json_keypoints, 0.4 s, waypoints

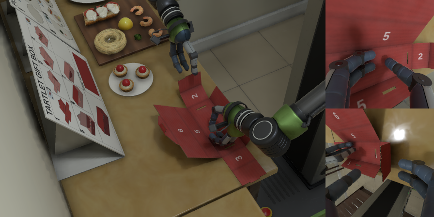R 328 -135 93, 4 57 -82, 4 -82 -57, 63, tips 0 -41 140, 12 39 141, -12 39 141. L 342 44 26, 22 -50 -84, -13 -86 48, 15, tips 0 17 145, 12 -16 147, -12 -15 146. Base. Camera 723 640 1014, -23 -58 -78, -90 44 -7
{"right": {"points": [323.8, -204.3, 190.8, 326.7, -101.4, 116.4, 329.9, -169.5, 68.8], "thumb": [0.0, -41.0, 140.1], "index": [11.5, 39.4, 141.1], "middle": [-11.5, 39.0, 141.3]}, "left": {"points": [315.8, 104.6, 125.9, 339.7, 29.1, 34.1, 344.4, 59.7, 17.0], "thumb": [0.0, 17.3, 145.4], "index": [11.5, -15.8, 146.8], "middle": [-11.5, -14.5, 145.6]}, "base": [0.0, 0.0, 0.000]}

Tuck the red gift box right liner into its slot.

{"right": {"points": [330.5, -223.1, 136.6, 330.7, -135.2, 51.3, 331.9, -176.0, 23.5], "thumb": [0.0, -22.9, 129.4], "index": [11.5, 21.3, 130.1], "middle": [-11.5, 21.0, 130.4]}, "left": {"points": [314.4, 106.0, 117.8, 336.8, 20.7, 31.4, 344.8, 71.3, 3.2], "thumb": [0.0, 17.6, 145.4], "index": [11.5, -15.9, 146.9], "middle": [-11.5, -60.4, 148.4]}}
